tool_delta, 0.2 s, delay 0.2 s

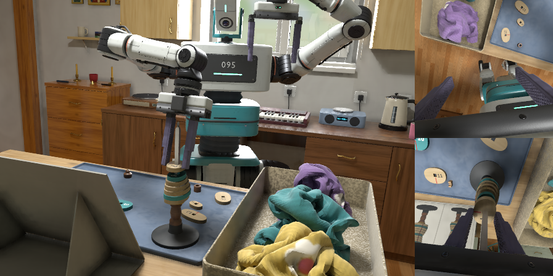R -65 303 910, -11 95 -29, 93 0 -36, 43. L 206 59 1252, 0 100 0, -100 0 -7, 128. Base. Camera 514, 1 25 97, 100 -4 0

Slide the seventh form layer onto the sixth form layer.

R504500512500500500492 L500500500 B500500500
